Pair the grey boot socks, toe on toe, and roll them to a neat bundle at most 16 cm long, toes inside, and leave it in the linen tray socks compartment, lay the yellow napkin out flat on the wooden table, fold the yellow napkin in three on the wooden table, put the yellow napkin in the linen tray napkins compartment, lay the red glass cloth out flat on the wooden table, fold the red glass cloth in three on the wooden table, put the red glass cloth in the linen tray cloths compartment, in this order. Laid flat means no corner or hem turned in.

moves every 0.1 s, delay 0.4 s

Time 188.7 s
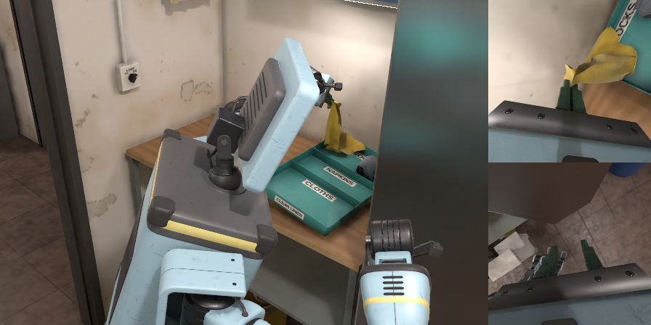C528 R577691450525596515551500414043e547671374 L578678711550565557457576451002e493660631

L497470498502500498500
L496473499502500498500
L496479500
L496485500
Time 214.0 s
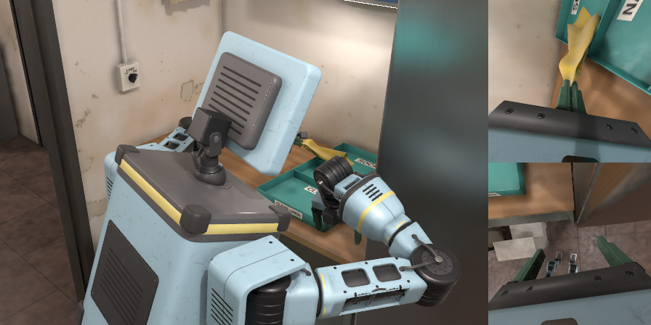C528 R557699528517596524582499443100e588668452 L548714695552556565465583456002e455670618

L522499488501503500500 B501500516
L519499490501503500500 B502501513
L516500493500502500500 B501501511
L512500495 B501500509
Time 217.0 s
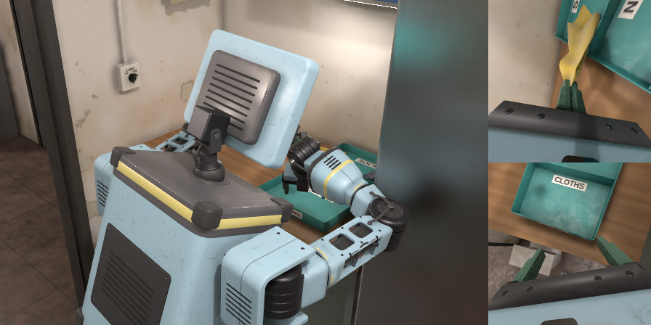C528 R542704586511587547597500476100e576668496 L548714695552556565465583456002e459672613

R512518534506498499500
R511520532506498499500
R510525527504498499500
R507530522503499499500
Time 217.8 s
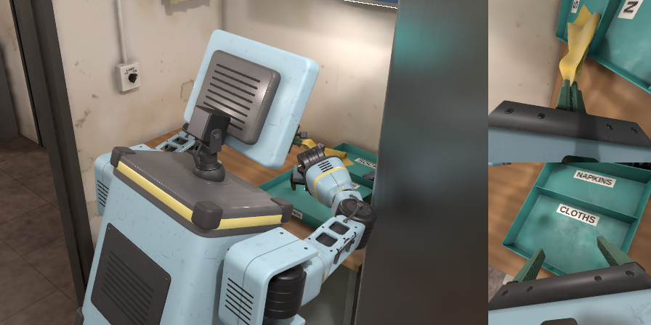C528 R551720617510580559599500483100e561677508 L548714695552556565465583456002e459672613

R501509501
hold
hold
hold
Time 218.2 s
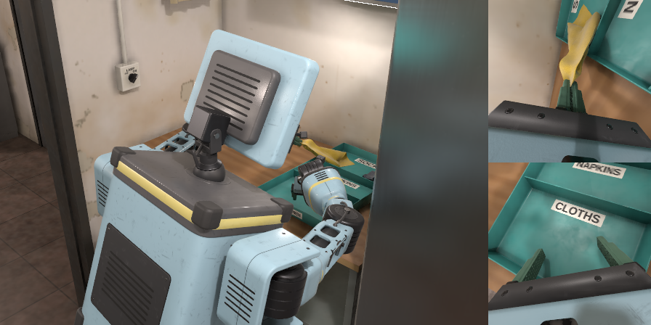C528 R552731622510579560599500483100e555683512 L548714695552556565465583456002e459672613

R500501500
R500502500
R500504499
R500505499
R501506500
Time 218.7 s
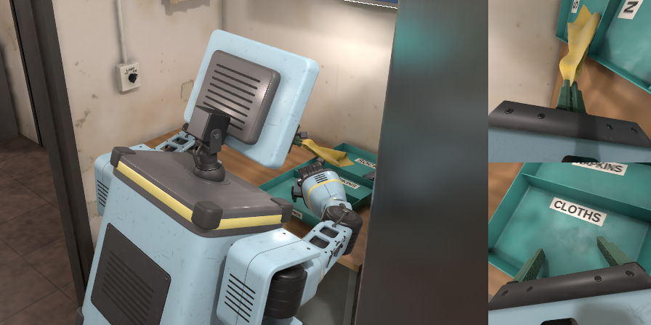C528 R553733622511579560599500483100e554684512 L548714695552556565465583456002e459672613

R501507500
R500507500
R500505499
R500506499
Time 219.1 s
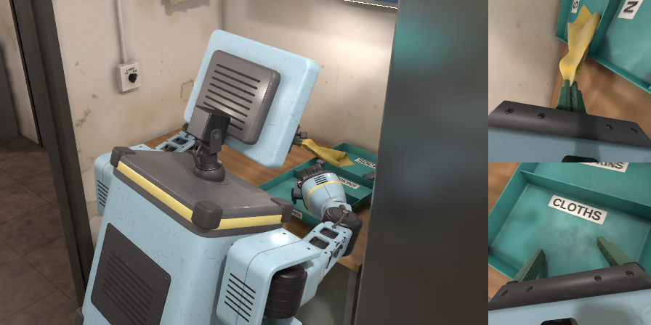C528 R553735622510579560599500483100e554685512 L548714695552556565465583456002e459672613

R500507499
hold
hold
L499500502
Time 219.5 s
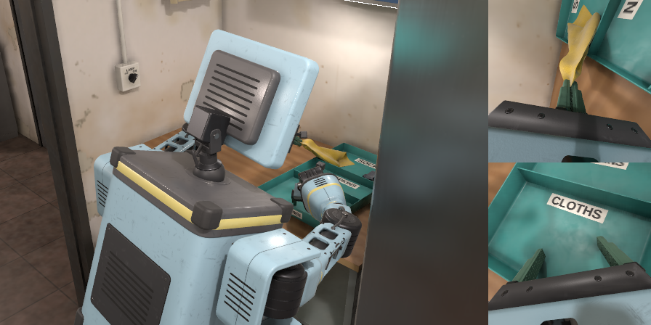C528 R553736622511578561599500483100e553685512 L548714695552556565465583456002e459672613

L497500503
L495500505500499500500
L494500506
L493499507501499499500
L492499507501499499500
L492500506500499500500
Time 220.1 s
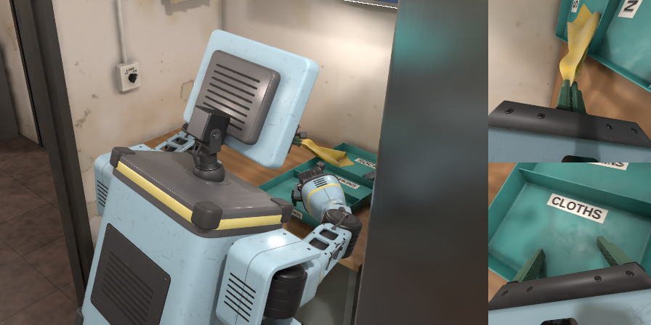C528 R553736622511578561599500483100e554686511 L547714695552556565465583456002e458672613

L492499507500498500500
L491499507
L491499507501499499500
L490499507501499499500
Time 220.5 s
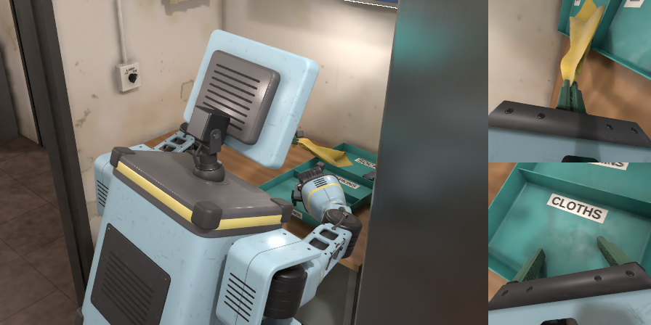C528 R553736622511578561599500483100e554686511 L545713697551555566467584457002e457672614

L490499506501498500500
L490498505500498500500
L490498504500498499500
L489497504501498499500
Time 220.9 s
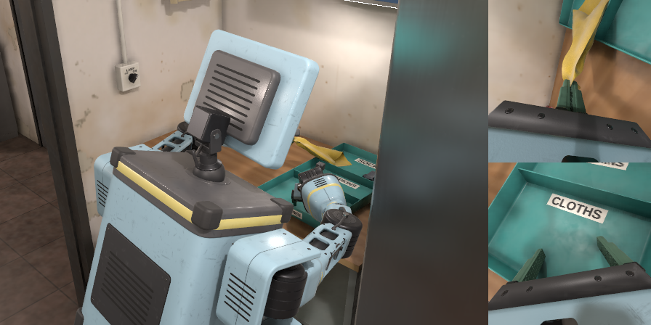C528 R553736622511578561599500483100e554686511 L541713700550554568468584456002e454672615

L489497503501498500500
L490496502
L492497502500499499500
L493497502
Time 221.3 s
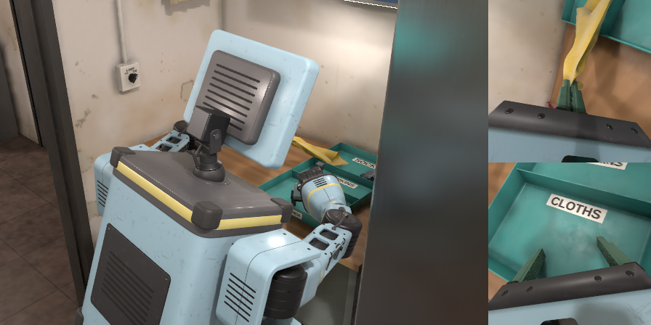C528 R552736621510578561599500484100e554686511 L537713702548554569469584456002e451672616

L496498500500499500500
L497498501
hold
hold
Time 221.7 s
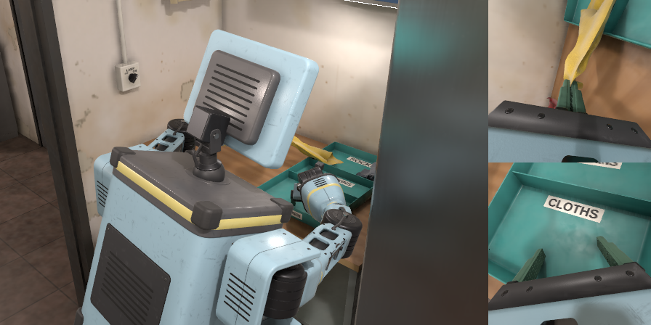C528 R552736622510578561599500484100e554686511 L532711703547553571471585456002e447671617

hold
hold
hold
hold
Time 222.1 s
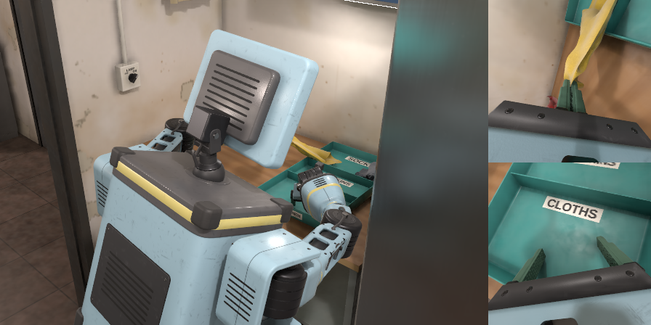C528 R552736622510578561599500484100e554686511 L531711703546553571472585456002e446671617

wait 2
L503499499
L507499498501501499500
L511498498502502499500
L514497497502502499500
L517496495501502499500
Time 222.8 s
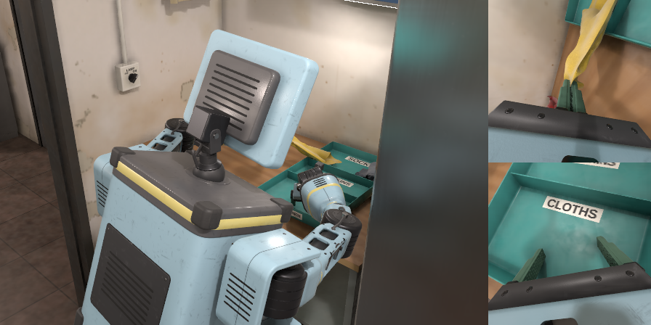C528 R552736622510578561599500484100e554686511 L531711703546553571472585456002e446671617

L518495495501502499500
L518494495502503499500
L518494494502503499500
L517494494502502498500
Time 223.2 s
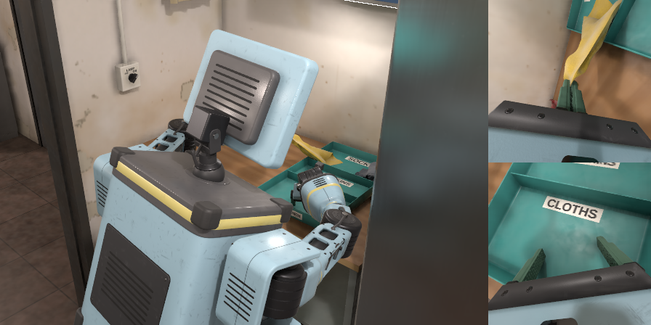C528 R552736622510578561599500484100e554686512 L535710702548551572472586458002e448671617

L517494494502502498500
L516494494502502499500
L516492493501501499500
L516492493501501499500
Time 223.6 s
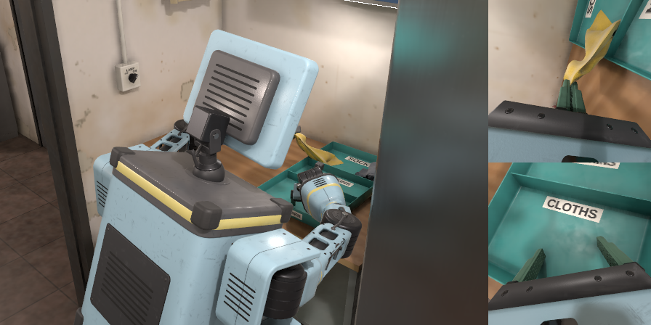C528 R552736622510578561599500484100e554686512 L542707700552548571471588461002e453671615

L515492493502501499500
L515491493502502499500
L515490493501502498500
L513491494501501498500
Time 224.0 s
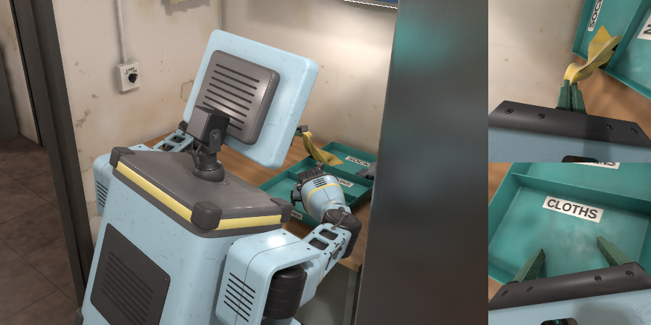C528 R552736622510578561599500484100e554686512 L549704696554545571472589464002e457670614

L511491493501501499500
L509492494501501499500
L506493496501501499500
L504495498
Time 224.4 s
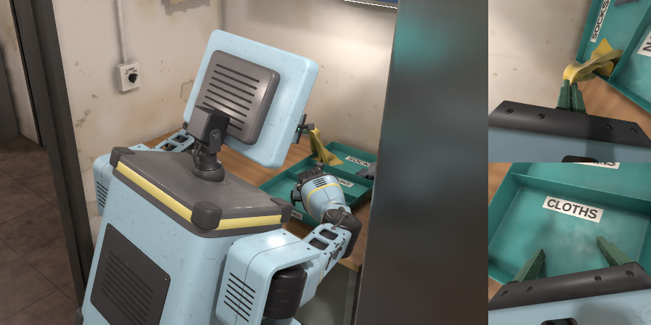C528 R552736622510578561599500484100e554686512 L555700693557543570473590467002e460669613

hold
hold
hold
hold
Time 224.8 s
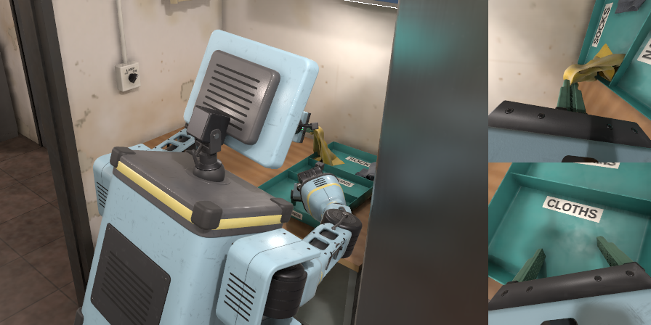C528 R552736622510578561599500484100e554686511 L559697691558541571474591468002e462669612

L501496498
L501495498
L501493498
L501492497
R502508499 L501492497
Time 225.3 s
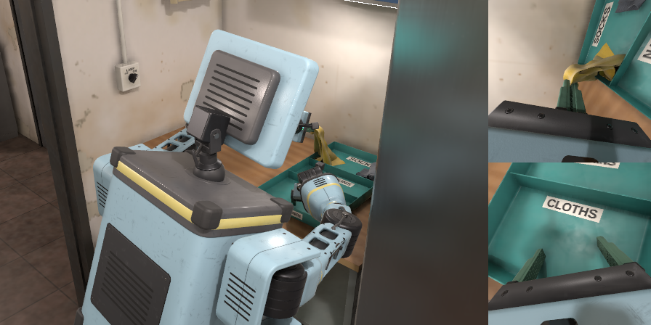C528 R552736622510578561599500483100e554686512 L559697691558541571474591468002e462668612

L501492497
L501492497
L501493498
hold
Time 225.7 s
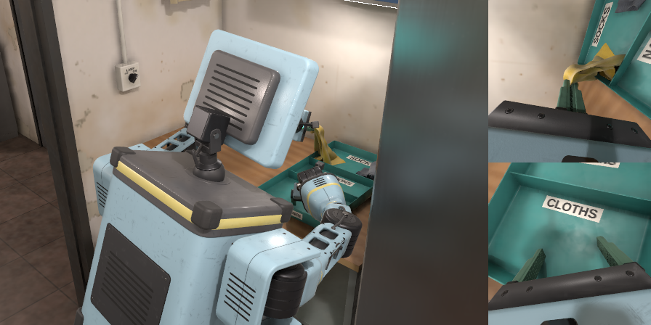C528 R552736622511578561599500483100e554685512 L559696691557541571474591468002e462668612

hold
hold
hold
L501495498
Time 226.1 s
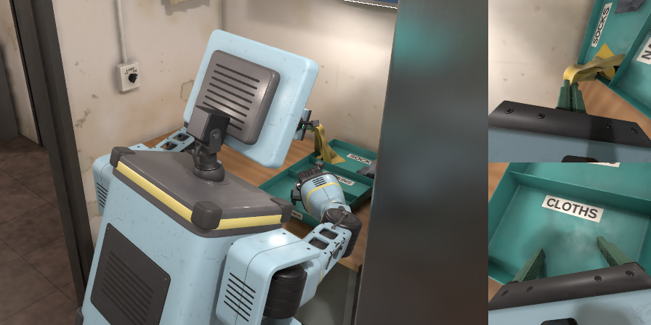C528 R552735622511578561599499483100e554685512 L559694690557541571473591468002e462667612

L501494498
L501492499
L501491499
L501491499
L501491499
L502491499
L502492499
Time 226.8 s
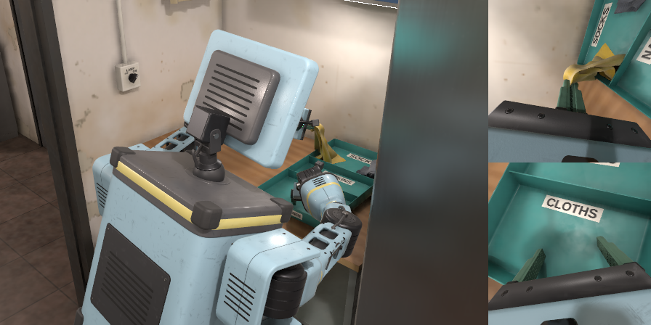C528 R552735622511578561599499483100e554685512 L559694690557541571473591468002e462667612

hold
hold
hold
L501494498
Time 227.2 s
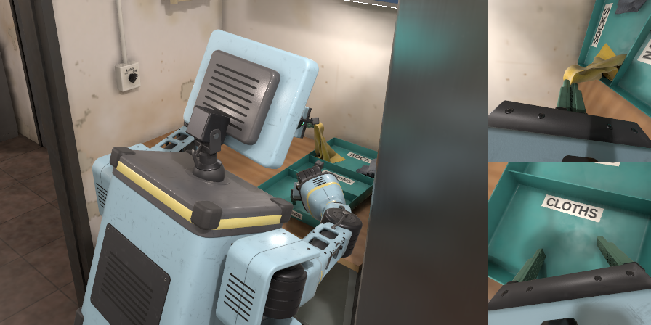C528 R552735622512578561599499483100e554685512 L559692690557541571473591468002e462666612

hold
R503513499 L501493499
R503514499 L501492499
R503515499
L502492499
R503516499
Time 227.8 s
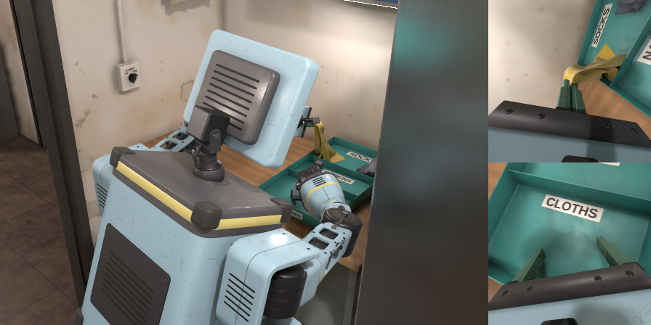C528 R552735622512578561599498483100e554685512 L559692690557541571473591468002e462666612

hold
R503517499 L502493498
hold
hold
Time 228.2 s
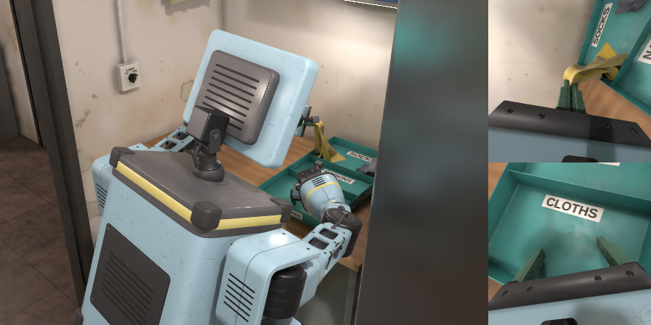C528 R552735622512578562599498483100e554685512 L559691690557542571473591468002e462665612

L502494499
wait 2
L504495497500502498500
L507496495500503498500
L510497493500504499500
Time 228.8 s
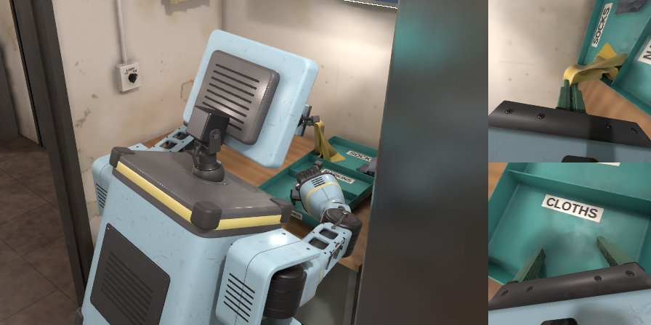C528 R552735622513578562599497483100e554685511 L559690690557542571473591468002e462665612

L512498491500505499500
L514499489500506499500
L516500488500507499500
L516501488500507498500
L516501488499507498500
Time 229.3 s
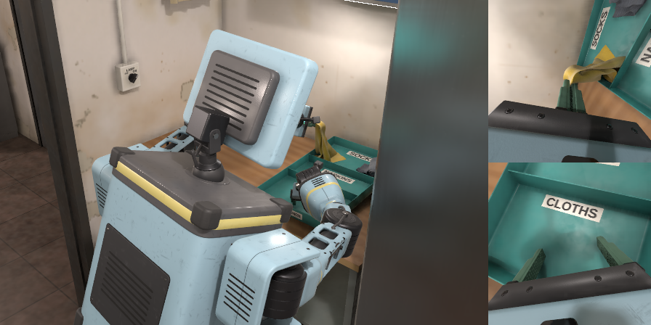C528 R552735622512578562599498483100e554685511 L561691689559542569472591469002e463666612

R501516499 L516502487499507499500
L516502486500507499500
L511509491500505500500
L512510493499505500500
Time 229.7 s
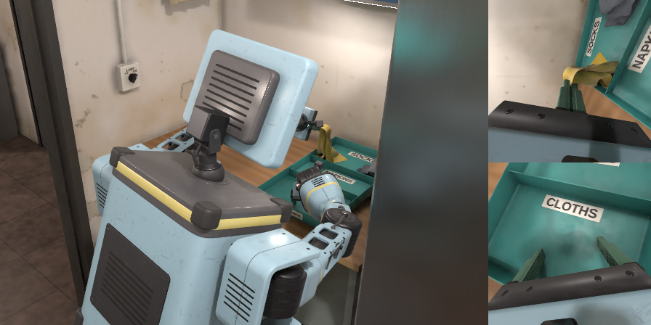C528 R553735622513578562598498482100e554685512 L565693686563542565470591471002e465667611

L512510493499505500500
L510509494499504500500
L508507495500503500500
L506505496500503500500
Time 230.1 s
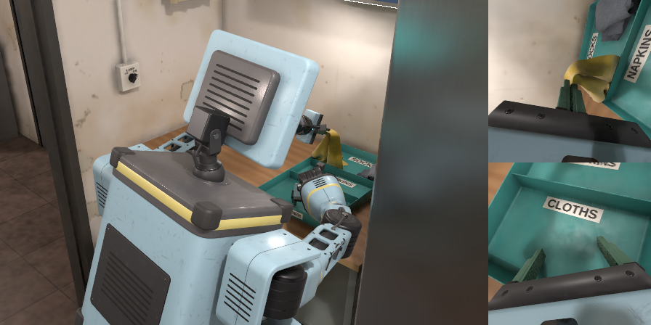C528 R553736622511578562598500482100e554686511 L571696681569542559468591473002e467668609

L504503498
hold
hold
hold
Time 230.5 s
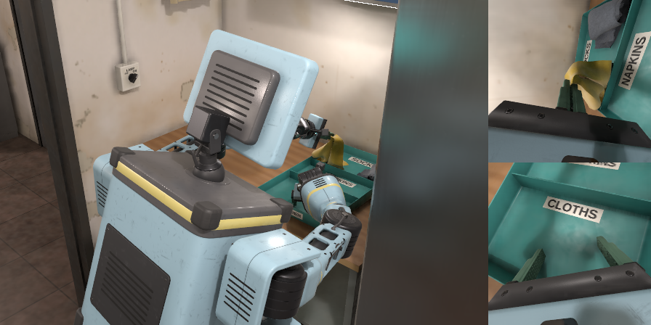C528 R553736622511578562598500482100e554686511 L575699678572543554465590474002e471670607

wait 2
L502498500
L501496500
L501493500
L501490500
L501488499
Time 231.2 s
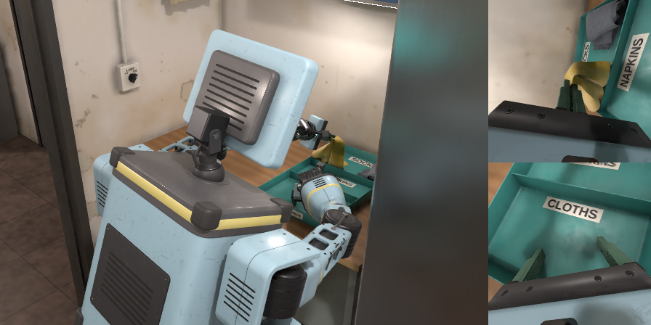C528 R553736622511578562598500482100e554686511 L576700678573543553465590475002e471671607

L501487498
L500488499
L500489500
L498495503
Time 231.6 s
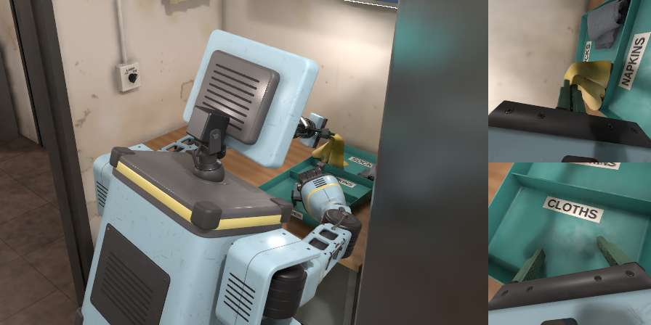C528 R553736622511578562598500482100e554686511 L575698678572544554465590475002e471669607

L499497503
hold
hold
hold
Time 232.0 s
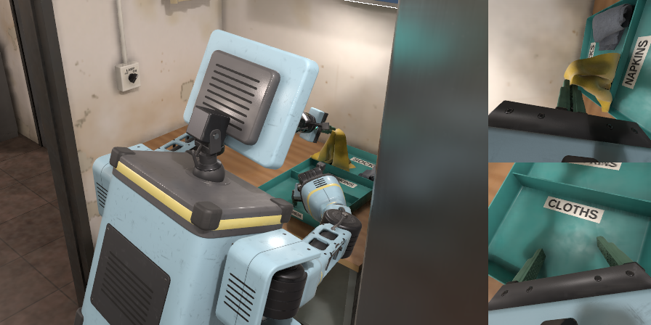C528 R553736622512578562598500482100e553686512 L575692677573543553465590475002e469667608

hold
hold
L501502502
hold
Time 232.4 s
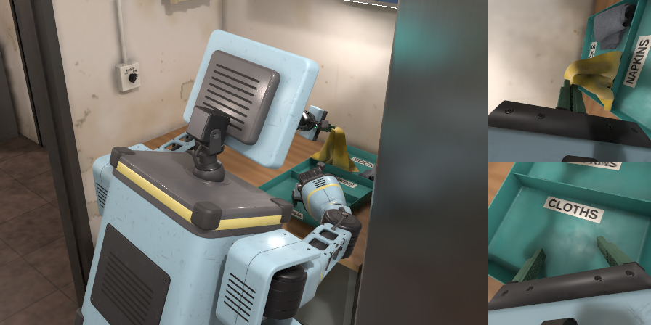C528 R553736622512578562598500482100e554686511 L575691678573543553465590475002e469666608

L501502502
hold
hold
hold
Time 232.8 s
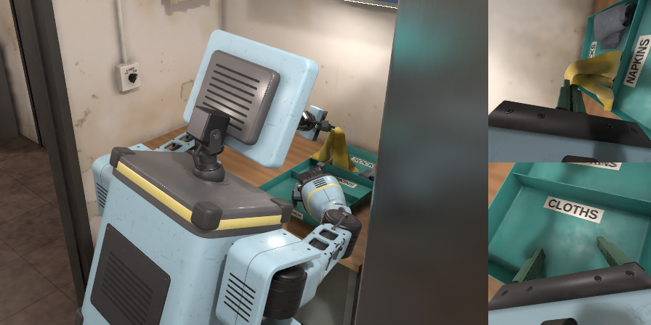C528 R553736622512578562598500482100e554686511 L575691678573543553465590475002e469666608

hold
L500496501
R498511498 L498489500500499500500e495489503
R498509497 L495481500500498499500
R497508496 L494476500501498499500
R497507495 L492472500501498499500
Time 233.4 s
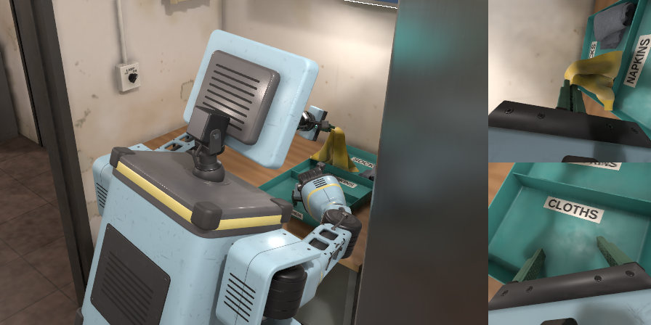C528 R553736622512578562598500482100e554686511 L575692678573543553465590475002e470667608

R497506495 L491470499501498499500
R497506495 L490469499501498499500
R497506495 L489469499501498499500
R497505495 L489469499501497498500
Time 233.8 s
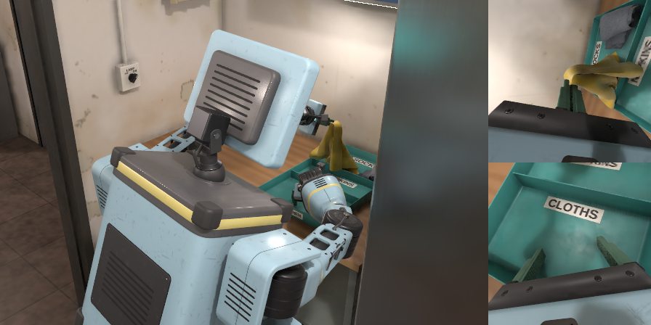C528 R553736622511578562598500482100e554686511 L573684678572542555467591475002e466661610

R498505495 L488469500501497498500
R498505495 L488469499501498499500
R498505495 L487470500501498499500
R498505495 L486471500501497498500
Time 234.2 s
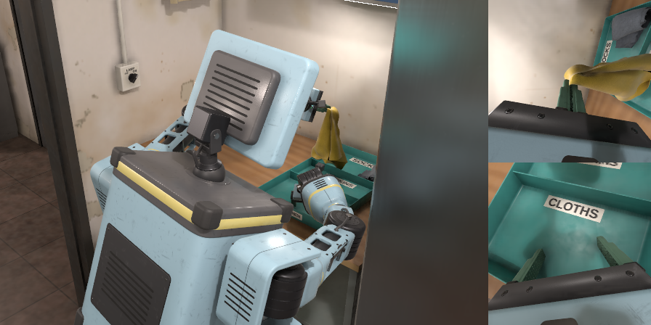C528 R552736620511578562598500482100e556686510 L569670677571540558469592475002e460655612

R497505495 L484471501502497498500
R497505495 L483471502502497499500
R498505495 L483473502501497499500
R498505495 L484476502501497498500
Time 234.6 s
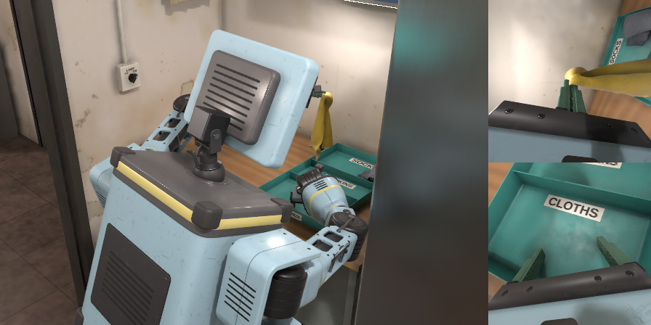C528 R551736619511578562598500483100e557686509 L563656677570537561472593476002e455649613

R498505496 L485479502501498498500
R498505497 L487483502501498499500
R498505497 L491489502
L496495501
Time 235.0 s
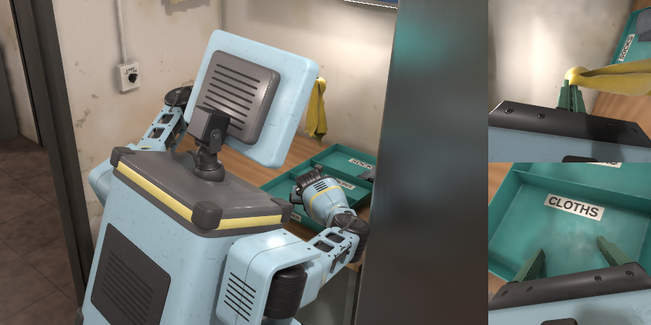C528 R551736617511578561598500483100e559687508 L556643677568534565476594477002e449644613

R499505498 L499499501
hold
hold
hold
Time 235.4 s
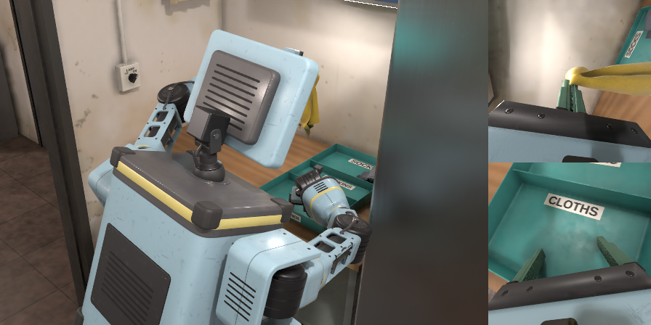C528 R550736617511578561598500483100e560687507 L551636678566532568478595477002e445642614

hold
L500500499
Le498496499
hold
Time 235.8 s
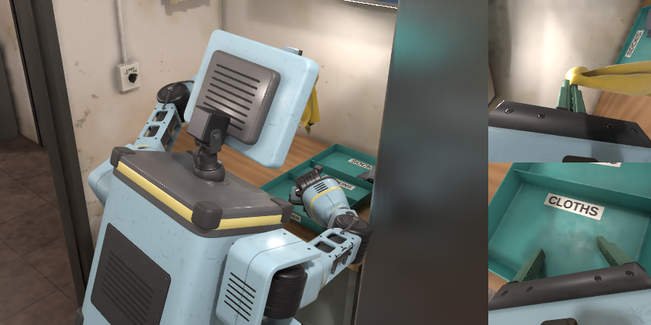C528 R550736616511578561598500483100e560687507 L550635678566532568478595477002e445641614

L501500500
hold
hold
hold
